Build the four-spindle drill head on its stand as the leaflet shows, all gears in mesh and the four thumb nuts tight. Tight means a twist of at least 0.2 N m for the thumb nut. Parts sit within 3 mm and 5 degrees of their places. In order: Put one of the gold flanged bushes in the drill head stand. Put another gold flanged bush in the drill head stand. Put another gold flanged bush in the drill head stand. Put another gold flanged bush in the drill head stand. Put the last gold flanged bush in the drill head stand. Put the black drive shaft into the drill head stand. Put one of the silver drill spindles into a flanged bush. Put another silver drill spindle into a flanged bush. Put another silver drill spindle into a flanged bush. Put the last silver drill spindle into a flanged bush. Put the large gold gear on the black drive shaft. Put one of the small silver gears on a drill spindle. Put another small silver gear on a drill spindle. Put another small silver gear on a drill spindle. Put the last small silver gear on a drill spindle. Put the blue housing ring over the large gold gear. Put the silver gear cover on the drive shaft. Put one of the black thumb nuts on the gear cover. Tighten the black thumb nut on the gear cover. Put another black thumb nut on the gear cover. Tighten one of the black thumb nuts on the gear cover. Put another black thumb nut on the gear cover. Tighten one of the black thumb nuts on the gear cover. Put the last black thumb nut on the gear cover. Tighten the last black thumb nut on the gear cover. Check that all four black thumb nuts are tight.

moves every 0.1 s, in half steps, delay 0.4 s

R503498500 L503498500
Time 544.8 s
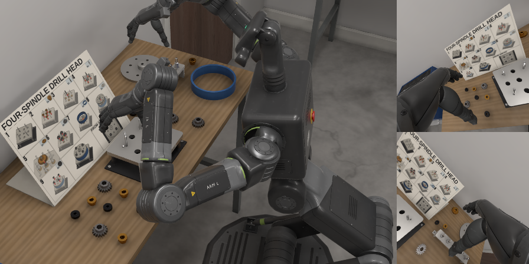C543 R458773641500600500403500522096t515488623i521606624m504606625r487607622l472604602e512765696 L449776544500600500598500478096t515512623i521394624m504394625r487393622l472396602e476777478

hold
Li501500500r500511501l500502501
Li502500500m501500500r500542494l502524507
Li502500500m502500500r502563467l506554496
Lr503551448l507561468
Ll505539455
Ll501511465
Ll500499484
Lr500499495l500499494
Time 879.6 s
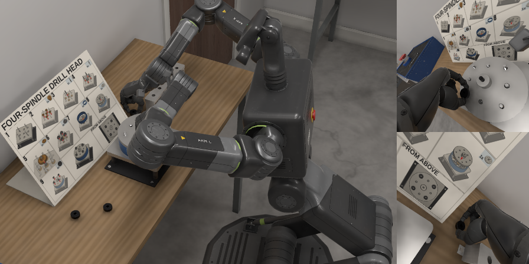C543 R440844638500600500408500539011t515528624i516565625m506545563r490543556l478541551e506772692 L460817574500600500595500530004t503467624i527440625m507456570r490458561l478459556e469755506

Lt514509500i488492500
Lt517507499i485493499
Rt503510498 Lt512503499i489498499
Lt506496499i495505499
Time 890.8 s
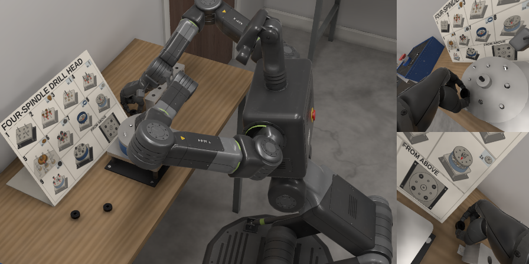C543 R440844638500600500408500539011t515528624i516565625m506545563r490543556l478541551e506772692 L460817574500600500595500530011t514472624i516435625m507456570r490458561l478459556e469755506

Lt499501500i501499500
Lt499504500i502495500
Lt499504500i501495500
Lt500503500i499497500
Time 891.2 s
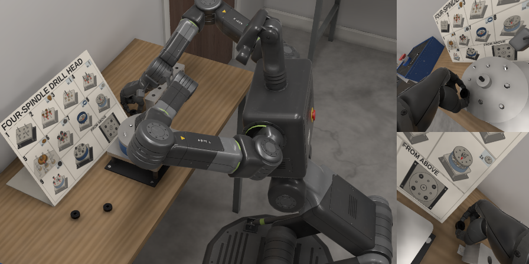C543 R440844638500600500408500539011t515528624i516565625m506545563r490543556l478541551e506772692 L460817574500600500595500530011t512471624i517435625m507456570r490458561l478459556e469755506

Lt503502500i497499500
Lt505501500i496499500
Lt504500500i497501500
Lt502496499i499504499
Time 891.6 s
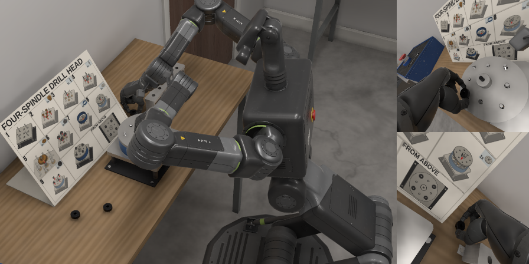C543 R440844638500600500408500539011t515528624i516565625m506545563r490543556l478541551e506772692 L460817574500600500595500530016t511474624i519432625m507456570r490458561l478459556e469755506

Lt501491499i501509499
Lt501487498i502513498
Lt498489498i502511498
hold
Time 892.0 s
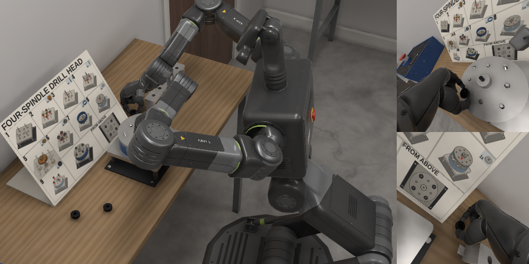C543 R440844638500600500408500539011t515528624i516565625m506545563r490543556l478541551e506772692 L460817574500600500595500530018t515476624i515430625m507456570r490458561l478459556e469755506

hold
Li501510497
hold
hold
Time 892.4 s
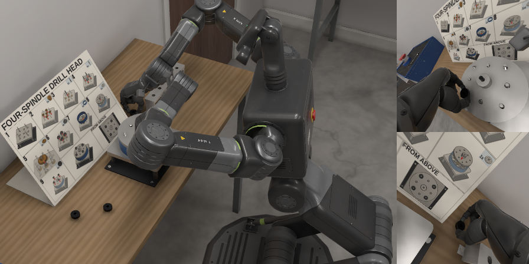C543 R440844638500600500408500539011t515528624i516565625m506545563r490543556l478541551e506772692 L460817574500600500595500530012t515472624i516435625m507456570r490458561l478459556e469755506

hold
Lt499490497
hold
Lt499500500i500499500
Lt500503500i500497500
Lt499504500i500496500
Lt500503500i500497500
Lt501502500i499498500
Lt502501500
hold
Lt502498500i500502500
Lt501493499i501507499
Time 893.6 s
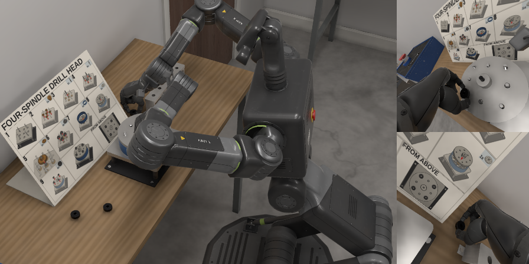C543 R440844638500600500408500539011t515528624i516565625m506545563r490543556l478541551e506772692 L460817574500600500595500530018t514476624i515431625m507456570r490458561l478459556e469755506

Lt500488498i501512498
Lt500488498i501512498
Lt498490498
Lt498490498i502510498
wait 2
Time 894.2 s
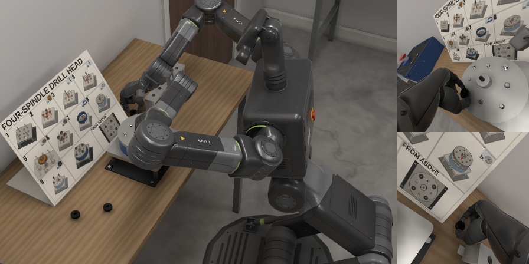C543 R440844638500600500408500539011t515528624i516565625m506545563r490543556l478541551e506772692 L460817574500600500595500530012t516472624i515435625m507456570r490458561l478459556e469755506

hold
Li501510497
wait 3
Lt501493498i501506498
Lt501500499i500499499
Lt500505500i499495500
Lt500504500
hold
Li500499500
Rt502510498i501491498 Lt499501500
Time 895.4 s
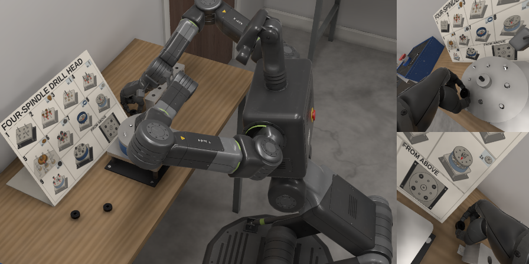C543 R440844638500600500408500539011t515528624i516565625m506545563r490543556l478541551e506772692 L460817574500600500595500530013t515473624i515434625m507456570r490458561l478459556e469755506

Lt500500501
Lm500500502r500500502l500501501
Lm500501504r500502504l501502503
hold
Lt500493499i500504500m499500503r500501503l501501503
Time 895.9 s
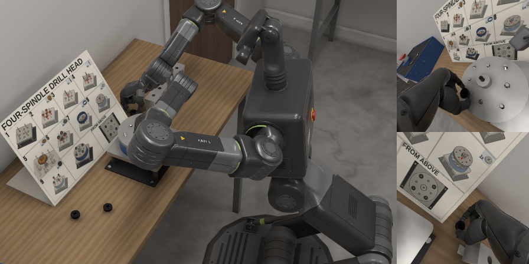C543 R440844638500600500408500539011t516528624i515565625m506545563r490543556l478541551e506772692 L460817574500600500595500530019t515476624i515430625m507456570r490458561l478459556e469755506

hold
Li500504500l500500501
Lt500501500i500504500
Lt500500499i500501500
